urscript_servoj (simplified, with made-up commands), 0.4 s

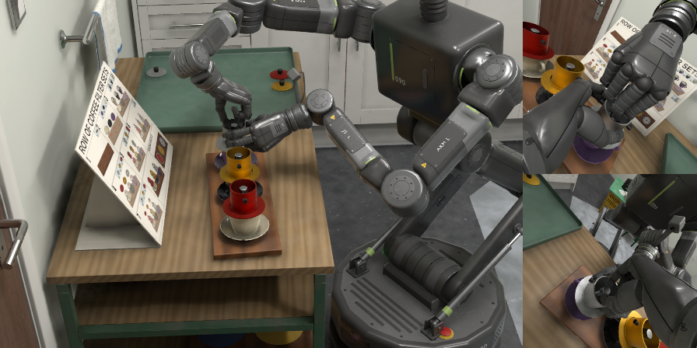R joints 111 30 -102 67 131 -111 -124, 502 -200 145, 1 -1 -100, -97 26 -1, 6, tips 15 31 124, 16 59 126, 6 44 74, -10 40 65, -21 39 59. L joints 60 1 -73 105 -10 -76 136, 504 -197 120, 40 -82 -41, -90 -44 0, 51, tips 16 -12 124, 25 -78 125, 6 -78 125, -10 -43 56, -22 -42 51. Torso joints 180. Base. Camera 1378 1208 1099, -47 -69 -56, -82 57 -2
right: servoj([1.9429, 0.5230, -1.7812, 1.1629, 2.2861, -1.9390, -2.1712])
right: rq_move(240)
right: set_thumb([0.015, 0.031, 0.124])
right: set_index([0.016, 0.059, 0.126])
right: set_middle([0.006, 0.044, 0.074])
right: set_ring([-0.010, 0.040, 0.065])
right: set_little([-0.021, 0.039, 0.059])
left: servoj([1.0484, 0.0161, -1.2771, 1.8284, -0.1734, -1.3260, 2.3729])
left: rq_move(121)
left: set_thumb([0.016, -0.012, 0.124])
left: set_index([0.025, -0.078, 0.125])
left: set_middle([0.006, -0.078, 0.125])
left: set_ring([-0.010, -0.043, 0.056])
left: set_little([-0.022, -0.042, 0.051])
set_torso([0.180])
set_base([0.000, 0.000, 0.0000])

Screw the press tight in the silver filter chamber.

right: servoj([1.9854, 0.7997, -1.8139, 1.4244, 2.3851, -1.4158, -1.4281])
right: rq_move(255)
right: set_thumb([0.017, 0.046, 0.120])
right: set_index([0.018, 0.046, 0.120])
right: set_middle([0.006, 0.044, 0.069])
right: set_ring([-0.010, 0.040, 0.061])
right: set_little([-0.020, 0.040, 0.055])
left: servoj([1.0446, 0.0177, -1.2800, 1.8252, -0.1772, -1.3206, 2.3763])
left: rq_move(160)
left: set_thumb([0.016, -0.042, 0.118])
left: set_index([0.023, -0.063, 0.123])
left: set_middle([0.006, -0.065, 0.122])
left: set_ring([-0.010, -0.044, 0.056])
set_torso([0.181])
set_base([0.000, 0.000, 0.0002])
